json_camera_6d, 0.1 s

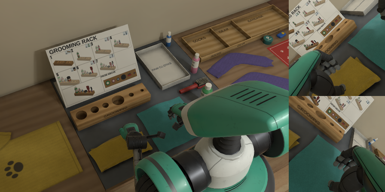R 138 114 1445, -8 55 83, -51 -74 44, 36, tips 15 21 124, 21 72 126, 4 72 126, -13 73 122, -28 75 109. L -47 187 1377, -3 54 84, 27 81 -52, 36, tips 15 -22 124, 21 -72 125, 4 -72 125, -13 -73 122, -27 -75 109. Base. Camera 1272, 3 -63 -77
{"right": {"position": [0.138, 0.114, 1.445], "rotation": [-0.857, 0.388, -0.339, -0.509, -0.740, 0.440], "gripper": 0.036, "thumb": [0.015, 0.021, 0.124], "index": [0.021, 0.072, 0.126], "middle": [0.004, 0.072, 0.126], "ring": [-0.013, 0.073, 0.122], "little": [-0.028, 0.075, 0.109]}, "left": {"position": [-0.047, 0.187, 1.377], "rotation": [0.964, -0.206, 0.171, 0.266, 0.814, -0.517], "gripper": 0.036, "thumb": [0.015, -0.022, 0.124], "index": [0.021, -0.072, 0.125], "middle": [0.004, -0.072, 0.125], "ring": [-0.013, -0.073, 0.122], "little": [-0.027, -0.075, 0.109]}, "base": [0.000, 0.000, 0.000]}

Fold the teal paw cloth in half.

{"right": {"position": [0.165, 0.094, 1.463], "rotation": [-0.870, 0.375, -0.319, -0.490, -0.729, 0.478], "gripper": 0.036, "thumb": [0.015, 0.021, 0.124], "index": [0.021, 0.072, 0.126], "middle": [0.004, 0.072, 0.125], "ring": [-0.013, 0.073, 0.122], "little": [-0.028, 0.075, 0.109]}, "left": {"position": [-0.017, 0.165, 1.395], "rotation": [0.972, -0.191, 0.137, 0.235, 0.802, -0.550], "gripper": 0.035, "thumb": [0.015, -0.021, 0.124], "index": [0.021, -0.072, 0.125], "middle": [0.004, -0.072, 0.125], "ring": [-0.013, -0.073, 0.122], "little": [-0.027, -0.075, 0.109]}, "base": [0.000, 0.000, 0.000]}
